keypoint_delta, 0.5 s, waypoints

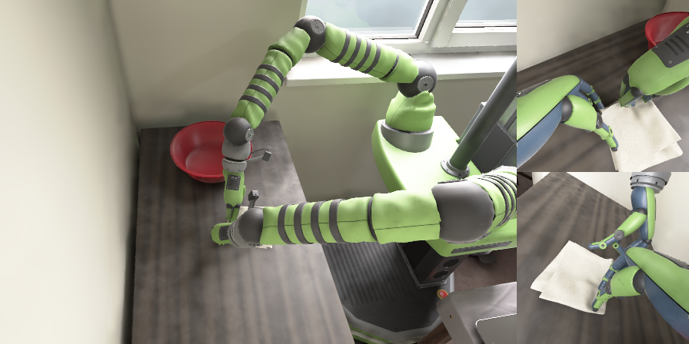R -3 874 645, 1 100 10, -14 10 -99, 8, tips 15 23 147, 16 59 144, 6 33 82. L 11 866 550, 32 87 37, 95 -29 -12, 37, tips 16 -4 146, 15 -79 144, 7 -33 82. Camera 1703, 5 73 68, 100 -7 0

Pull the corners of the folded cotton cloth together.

R498502505508499509501501501t500500500i500499500m500500500 L500501500504499499496502500t499501499i499497500m500500499
